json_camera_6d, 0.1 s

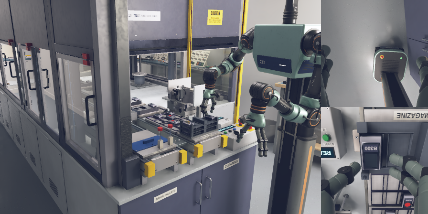R 301 28 1727, 0 96 29, -75 19 -63, 43, tips 0 -30 146, 12 30 146, -12 30 146. L 376 163 1155, -12 97 23, -40 -26 88, 126, tips 0 75 145, 12 -74 147, -12 -74 147. Base. Camera 798, 0 -96 -29
{"right": {"position": [0.301, 0.028, 1.727], "rotation": [0.657, 0.218, -0.722, -0.754, 0.189, -0.629], "gripper": 0.043, "thumb": [0.000, -0.030, 0.146], "index": [0.012, 0.030, 0.146], "middle": [-0.012, 0.030, 0.146]}, "left": {"position": [0.376, 0.163, 1.155], "rotation": [-0.908, -0.011, -0.418, -0.401, -0.259, 0.878], "gripper": 0.126, "thumb": [0.000, 0.075, 0.145], "index": [0.012, -0.074, 0.147], "middle": [-0.012, -0.074, 0.147]}, "base": [0.000, 0.000, 0.000]}

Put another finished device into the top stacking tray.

{"right": {"position": [0.261, 0.022, 1.739], "rotation": [0.767, 0.185, -0.615, -0.642, 0.221, -0.734], "gripper": 0.069, "thumb": [0.000, -0.043, 0.145], "index": [0.012, 0.043, 0.146], "middle": [-0.012, 0.043, 0.146]}, "left": {"position": [0.375, 0.163, 1.155], "rotation": [-0.908, -0.011, -0.418, -0.401, -0.259, 0.879], "gripper": 0.126, "thumb": [0.000, 0.075, 0.145], "index": [0.012, -0.074, 0.147], "middle": [-0.012, -0.074, 0.147]}, "base": [0.000, 0.000, 0.000]}
